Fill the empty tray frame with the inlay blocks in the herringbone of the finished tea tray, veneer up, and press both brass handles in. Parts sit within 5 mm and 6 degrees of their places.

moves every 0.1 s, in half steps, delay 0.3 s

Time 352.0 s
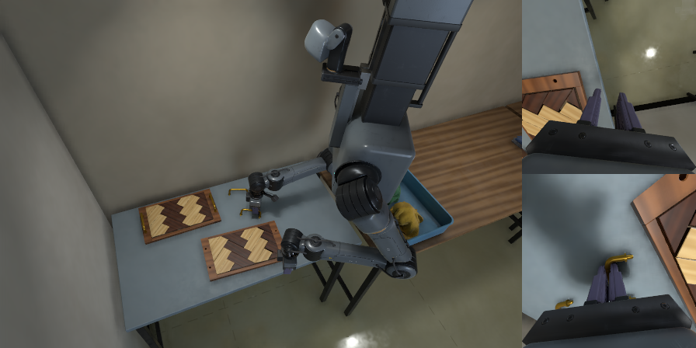C549 R506825476500600500487500401008e591763506 L537810397500600500498500400030e624746374

R502486500
R500490498
hold
hold
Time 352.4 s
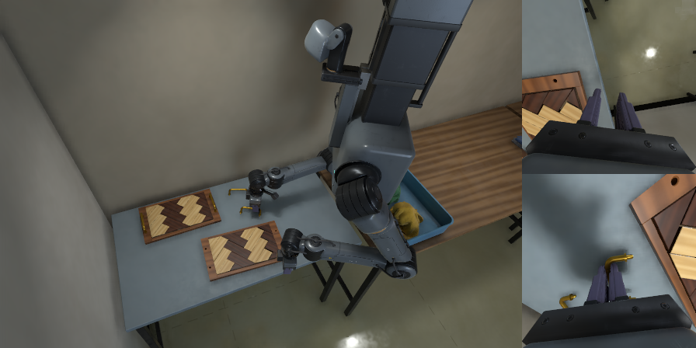C549 R506821477499600500487500401008e591763507 L537810397500600500498500400030e624746374

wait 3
R498494500499500508500
R496490499496498516500
R496488499492498523500
R494486499492496527500
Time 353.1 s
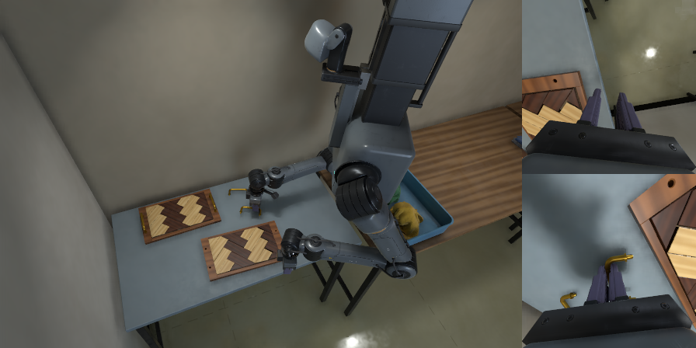C549 R506820476500600500487500401008e591763507 L537810397500600500498500400030e624746374

R492484499494486527500
R492486499498476526500
R494490499500474524500
R496490497501474522500
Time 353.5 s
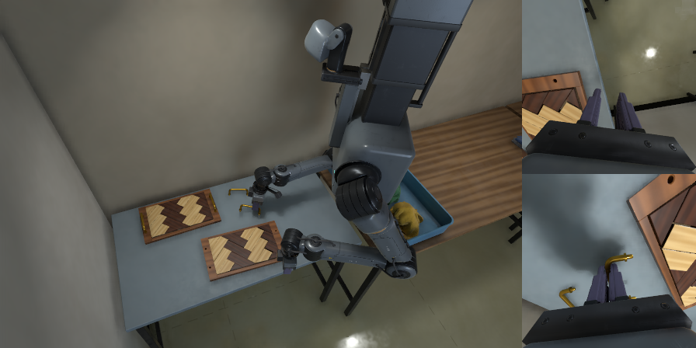C549 R505818476484598495490493401008e599763509 L537810397500600500498500400030e624746374

R496490497500474524500
R494490497502476525500 L500500500500498500496
R494490499504476525500 L497498508500492500500
R492490499506476525500 L490496515500486500500
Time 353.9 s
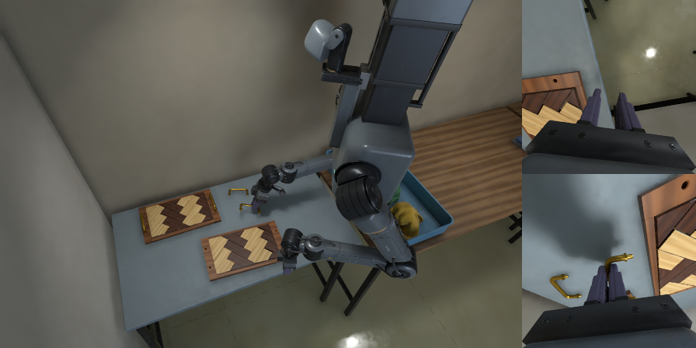C549 R504815476467594489510492401008e607762511 L537810397500600500498500400030e624746374

R494490499506476525500 L482494524500476500500
R494490499506476525500 L479494531500468500500
R494492499508478526500 L479494533500466500500
R494492497508478528500 L478494535500466500500
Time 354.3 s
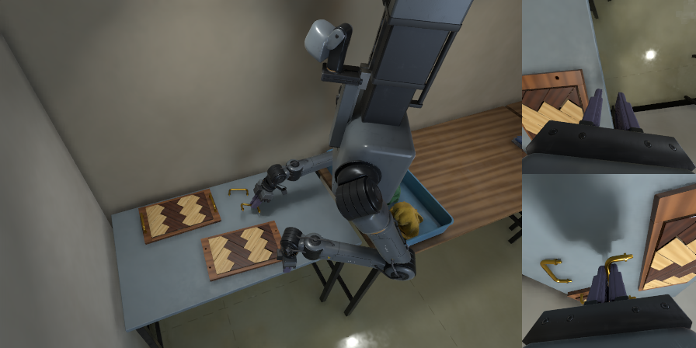C549 R502813476452586484530499404008e612761518 L536809398500600500504500400026e622746373

R496492497508480528500 L480494535500466500500
R498492500510480526500 L482492536500466500500
R498492500512480526500 L482490536500466500500
R496492499512482528500 L481490533500466500500
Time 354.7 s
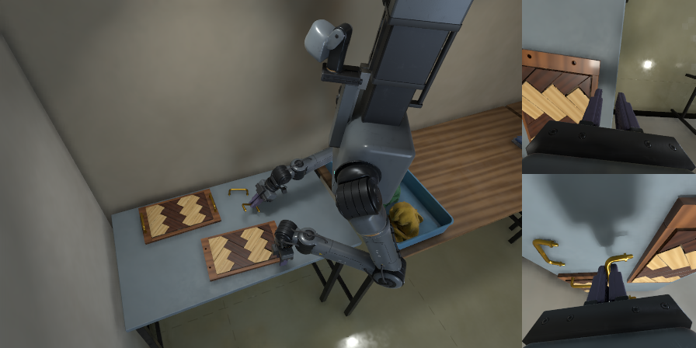C549 R501811475439576479545512412008e614758528 L531808406500600500529500404026e613751368

R494494501512484528500 L479492533500466500500
R496496499514484528500 L479494531500468500500
R496496499514484528500 L479494533502466500500
R496496499514486526500 L480494535502466500500
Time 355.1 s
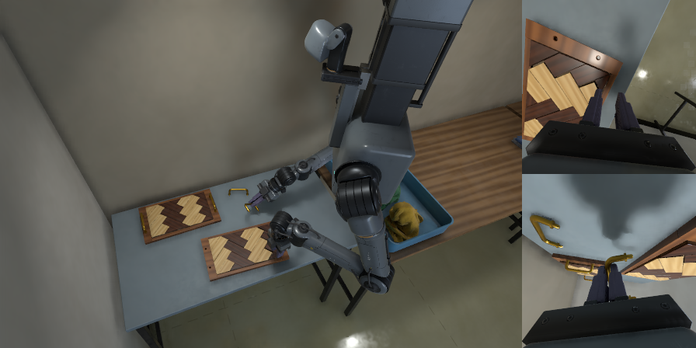C549 R500810475428565476553530421008e615756534 L527806413500600499553499415026e604755366

R496496499516486527500 L480494535500466500500
R496494499516486529500 L478494535500466500500
R498494500516488529500 L478494535500466500500
R498494500516490529500 L480494535500466500500
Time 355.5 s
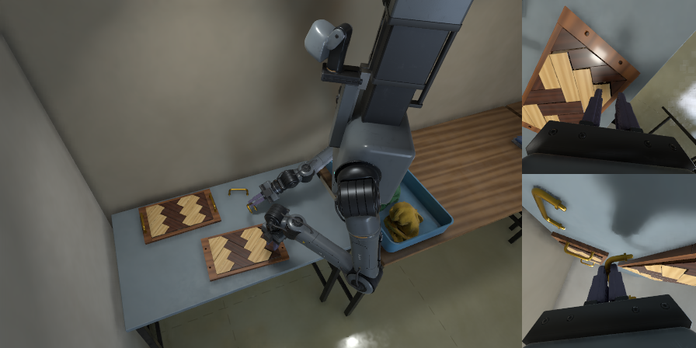C549 R499809475418551473554549432008e616755538 L523805421500600500573500432026e595758368

R498494498516492529500 L481494533500466500500
R498494498518492529500 L481494531500466500500
R498494500518492529500 L481496531500468500500
R498494500518494529500 L481496533500466500500
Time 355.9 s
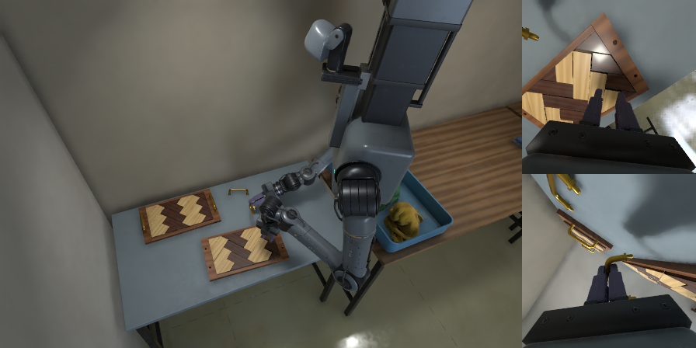C549 R498807475411536470547569444008e615754539 L518803429500600499589500454026e585761370

R496494499518496529500 L482496536500466500500
R498494500518496529500 L482496536500466500500
R500494500520498529500 L483496534500466500500
R500494502520498529500 L482496536500466502500
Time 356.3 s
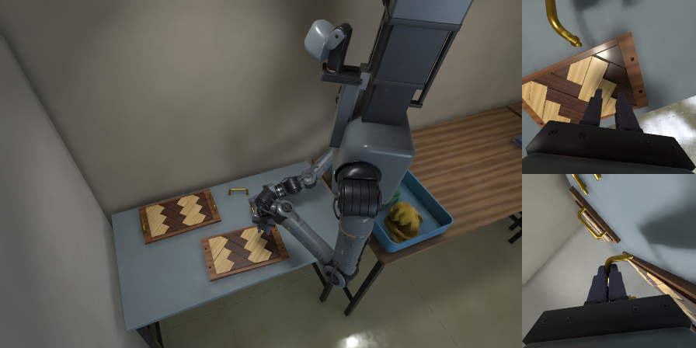C549 R497806475407519469532584457008e614755538 L514802436501600499598499479026e577762374

R500494500520498529500 L484494536500466502500
R500496500520500525500 L482494538502466500500
R500498500525502520500 L484496538502468500500
R498498500530502515500 L486498538500472500500
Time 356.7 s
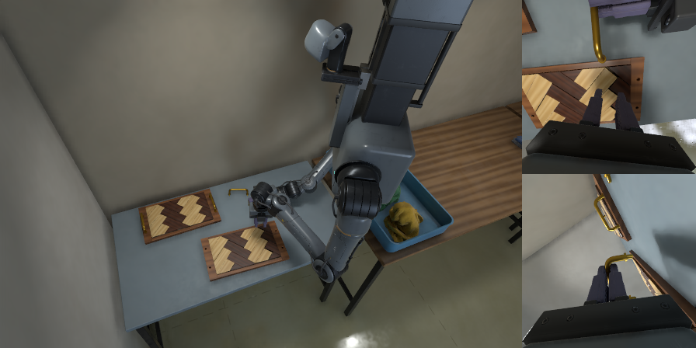C549 R497805475405503468512595471008e611756536 L510801444500600499600500505026e569763379

R498500502525502508500 L481498544500482500500
R498500502517502505500 L478496547
R498500500510500504500 L486496540
L492498527
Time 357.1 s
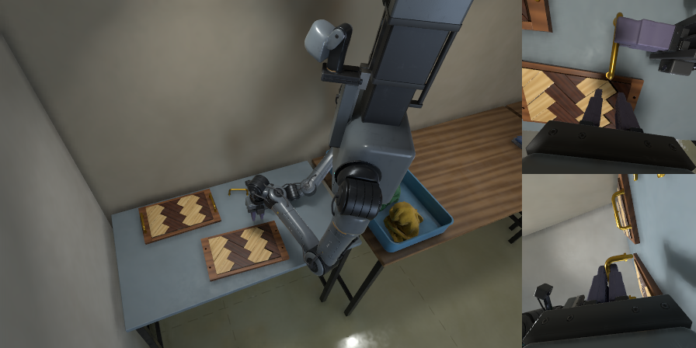C549 R497804475406493468496599490008e608757534 L507801452500600499595500530026e562762385

R500500500 L493500519
L494500515
hold
L498500502
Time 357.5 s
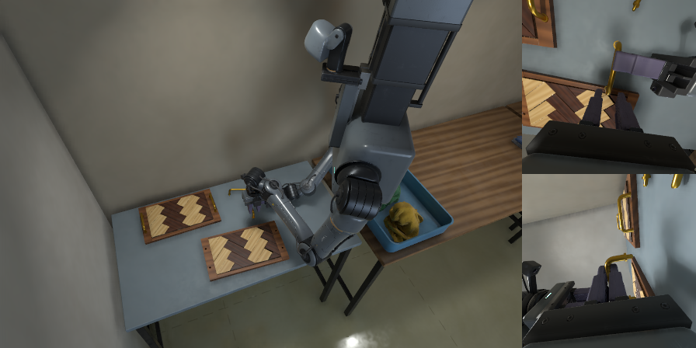C549 R496804475406494468494600499008e608757535 L503800461500600499595500532026e557761392

hold
hold
hold
L500502502500500500495
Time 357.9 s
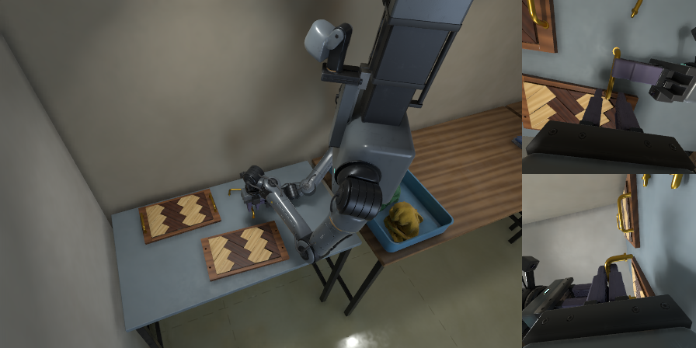C549 R497804475406494468494600499008e608757535 L502800463500600499595500532026e556761394

L497506506500500502500
L495512509499502504500
L494514511497502504500
L496514514497502504500
L496514512499502506500
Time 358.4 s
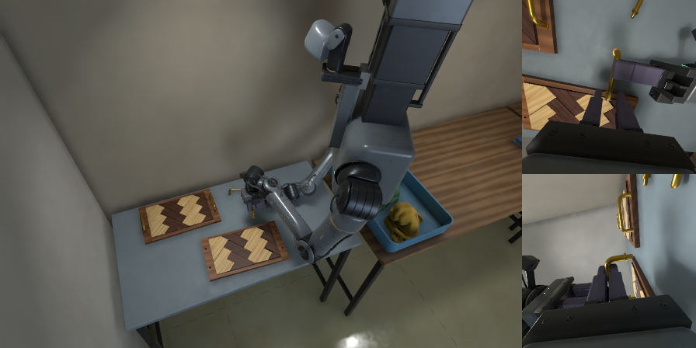C549 R497804475406494468494600499008e608757535 L502801463500600499595500532026e556761395

L499514508
L499516504
L499512504500500500503
L500508502
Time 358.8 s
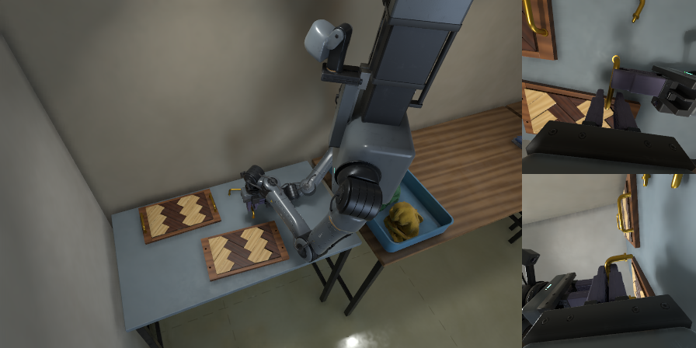C549 R496804476406494468494600499008e608757535 L501804466496600498595504531021e555760396

hold
hold
L500500500500500500503
L500500500500500500496
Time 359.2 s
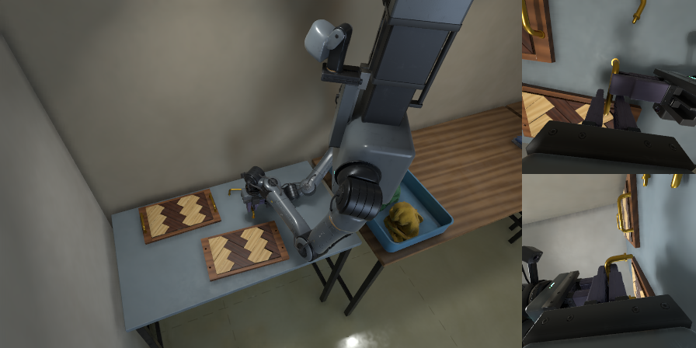C549 R497804475406494468494600499008e608757535 L501807467496600498595505530021e555760396

hold
hold
L500500500500500500506
hold
hold
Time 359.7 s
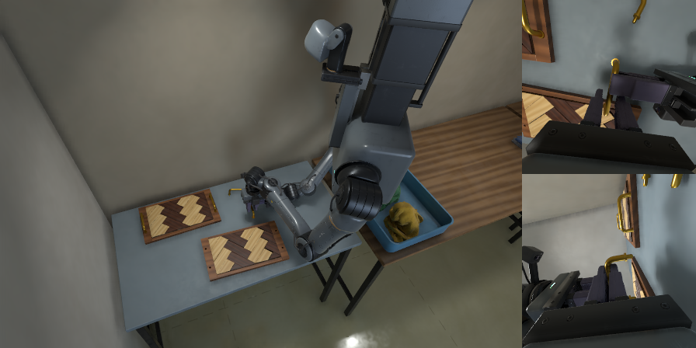C549 R497804475406494468494600499008e608757535 L501807467496600498595505530024e555760396

L500500500500500500480
hold
hold
hold
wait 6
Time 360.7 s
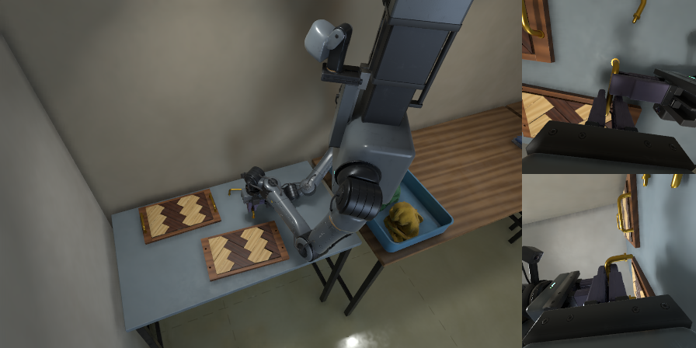C549 R497804475406494468494600499008e608757535 L501807467496600498595505530010e555760396

hold
hold
R500500500500500500515
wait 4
L500500500
hold
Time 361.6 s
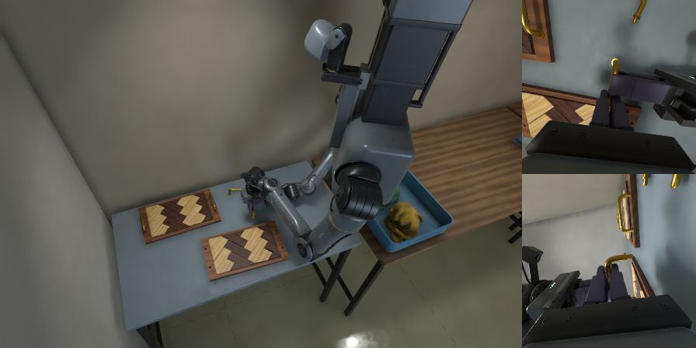C549 R497804475406494468494600499018e608757535 L501807467496600498595505530008e555760396

hold
L496500499
L490500498
L481500495
L471500491
L460500482
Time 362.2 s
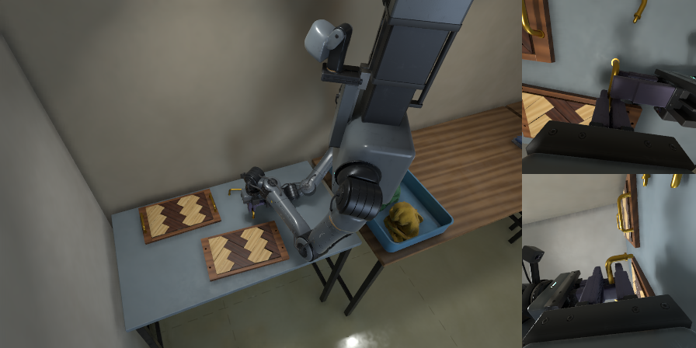C549 R497804475406494468494600499023e608757535 L500807467496600498595505530008e555760397

R498500500500502498504 L454500473
R491500507497504493500 L455500463
R483500516494506489500 L460500455500500498500
R472502524489510480500 L463502452
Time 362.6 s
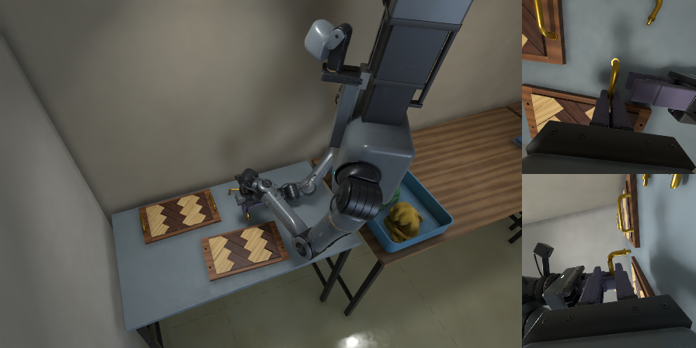C549 R497804476406494468494600499023e608757535 L493807464496600498595505530008e554760398

R461504528486514474500 L465502450
R461506528484516473500 L466500446500500500500
R466504525484518473500 L466498444
R470504526482518473500 L466498446500500498500
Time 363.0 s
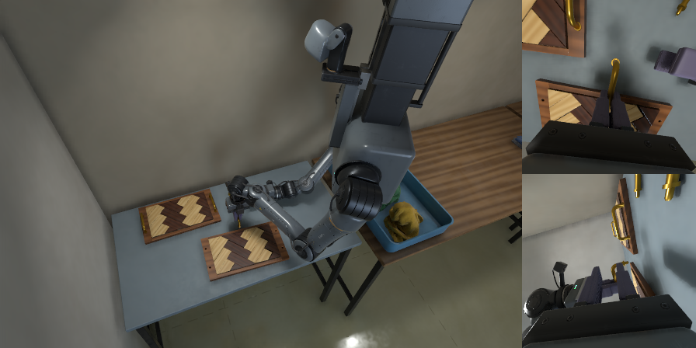C549 R492804480403503474506600492027e608757536 L484808454497600498595503530008e553760397

R473504530482516473500 L466500446
R477504533484516475500 L464500448
R481502531484518475500 L466500448
R486502526482518475500 L467498450500500498500
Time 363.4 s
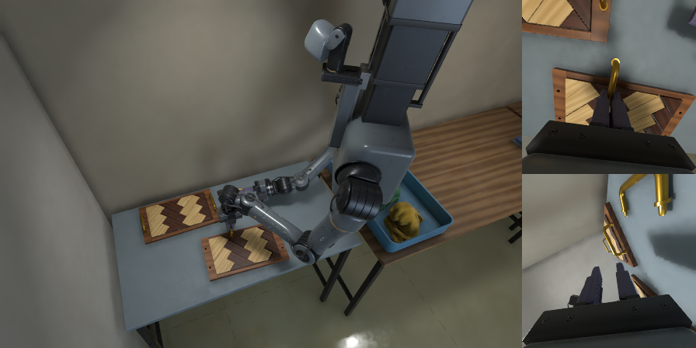C549 R484805485403521485524594477027e607758534 L477807441498600499595502530008e553760394

R488502524482518475500 L469500453
R490504527484520475500 L469500453
R490504527484520475500 L470502447
R494504525482520475500 L468502444
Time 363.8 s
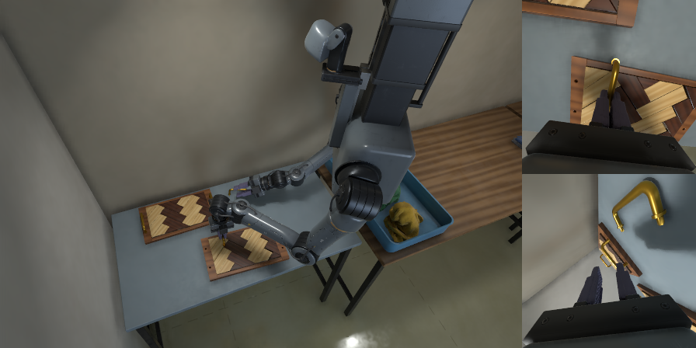C549 R481806492408538494537584461027e607758534 L469807430499600499595501530008e551760393

R496502524483520477500 L466502446500500500500
R500504524483520477500 L467504450
R501506520484520475500 L472508457
R501508520484520475500 L480514473
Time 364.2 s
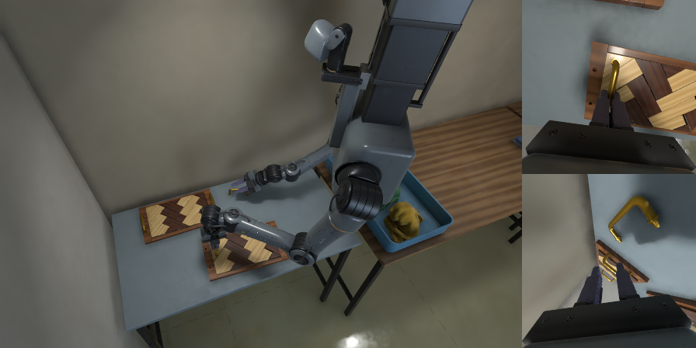C549 R479807498416554501545570444027e606759531 L462808418499600499595501530008e548759392

R499508518483520477500 L490520488
R503508519484522475500 L496518497
R507508517486522475500 L498510500
R506508515486522475500 L498504500
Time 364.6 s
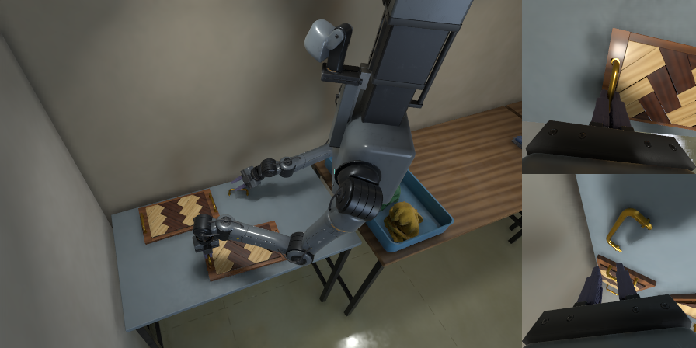C549 R479808502428569505546553429027e604760527 L456810410499600499595501530008e545758391

R506508513486522475500
R508508511486522475500
R511510510488522476500
R511508510488522476500
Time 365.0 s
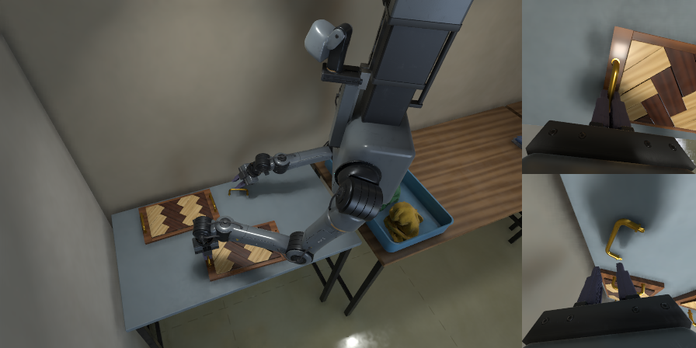C549 R481810506443582507541536416027e600762521 L456813410499600499595501530008e544758392

R511506510488522476500
R513506508488522474500
R515506506490522474500
R515504506490522474500
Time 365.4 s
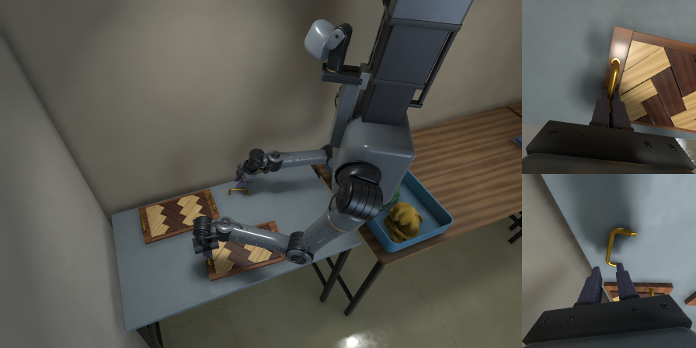C549 R483812508461592507531520407027e594763514 L456813410499600499595501530008e544758392

R517504507490524474500
R518504503492524474500
R516506500494520475500
R514516502495514479500
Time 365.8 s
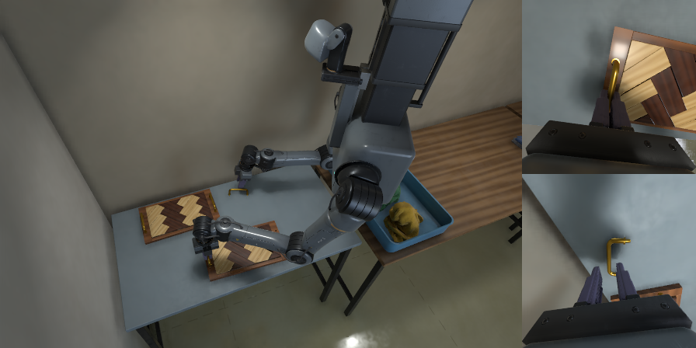C549 R487813509481598503517507402027e587763510 L456813410499600499595501530008e544758392

R510526502496510485500
R504530499
R496524497
R496514499
